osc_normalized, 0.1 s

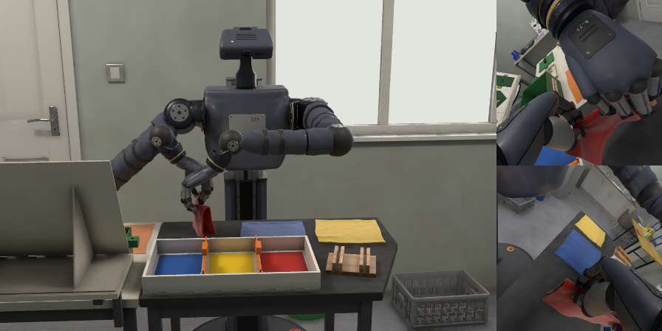R 315 -161 121, 0 1 -100, 1 100 1, 0, tips 16 43 122, 20 58 126, 3 56 125, -13 52 122, -27 53 109. L 427 -163 122, 0 0 -100, 1 100 0, 0, tips 16 -43 122, 20 -59 125, 4 -54 124, -12 -51 121, -28 -53 109. Base. Camera 2064 -86 661, -97 4 -25, 5 100 -1

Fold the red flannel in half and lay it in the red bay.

[0.007, 0.002, 0.006, 0.000, 0.000, 0.000, 1.00, 0.000, 0.000, 0.000, 0.000, 0.000, 0.000, 0.000, 0.000, 0.000, 0.000, 0.000, 0.000, 0.000, 0.000, 0.000, 0.008, 0.003, 0.008, 0.000, 0.000, 0.000, 1.00, 0.000, 0.000, 0.000, 0.000, 0.000, 0.000, 0.000, 0.000, 0.000, 0.000, 0.000, 0.000, 0.000, 0.000, 0.000, 0.000, 0.000, 0.000]
